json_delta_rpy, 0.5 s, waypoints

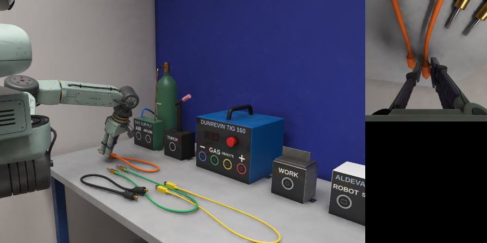R 661 380 50, -15 42 -90, -94 -34 0, 21. Base. Camera 22 -722 450, 67 70 -22, 72 -69 0

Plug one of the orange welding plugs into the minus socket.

{"arm": {"position": {"x": 20.1, "y": -55.0, "z": 26.6}, "rotation": {"roll": -2.2, "pitch": -0.8, "yaw": -19.4}, "grip": 0.00}, "base": {"forward": -0.2, "left": 0.1, "turn_left": 0.0}}
